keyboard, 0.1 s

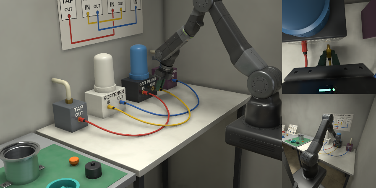R 81 580 1859, -27 94 21, 63 0 78, 16. Camera 640, -1 31 95, 100 3 0

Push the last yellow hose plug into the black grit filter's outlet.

> a3 r1 w2 x16
